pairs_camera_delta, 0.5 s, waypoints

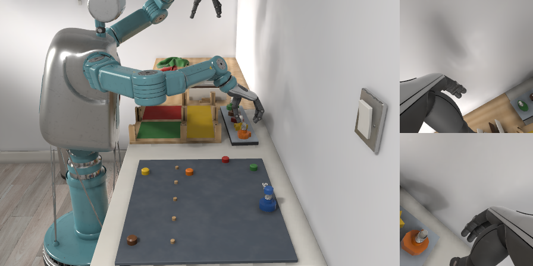R 167 -51 1420, 8 91 40, 100 -7 -3, 42, tips 15 18 124, 21 75 126, 4 75 125. L 24 -499 1700, 0 91 41, -97 10 -23, 96, tips 15 12 123, 21 -106 124, 4 -106 125. Base. Camera 652, 0 -91 -41

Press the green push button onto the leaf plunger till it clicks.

R: position x=+5 y=+65 z=-117 rotation rx=+0.2 ry=+2.1 rz=+3.4 grip=+1 thumb thumb_x=-1 thumb_y=+0 thumb_z=+0 index index_x=+0 index_y=+0 index_z=+0 middle middle_x=+0 middle_y=+0 middle_z=+0 | L: position x=+0 y=+0 z=+0 | base forward=+0 left=+0 turn_left=+0.0
